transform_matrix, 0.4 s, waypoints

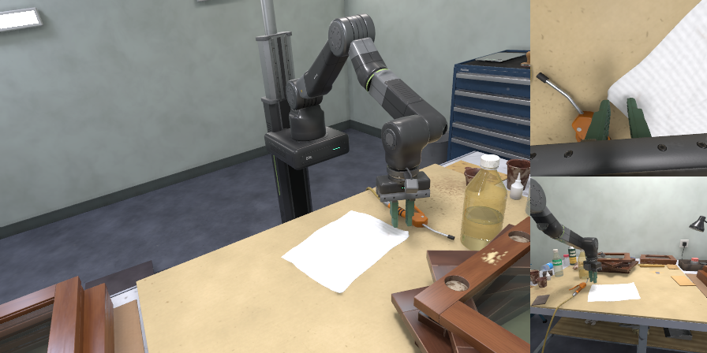R 733 -142 842, 0 0 -100, -46 -89 0, 22. Camera 1288 -685 1356, -85 32 -42, 41 90 -15
matrix: 0.886 -0.463 -0.003 0.733 -0.463 -0.886 0.001 -0.142 -0.003 0.001 -1.000 0.842; gripper: 0.022

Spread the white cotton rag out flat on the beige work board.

matrix: 0.988 -0.102 -0.113 0.723 -0.105 -0.994 -0.020 -0.212 -0.110 0.032 -0.993 0.941
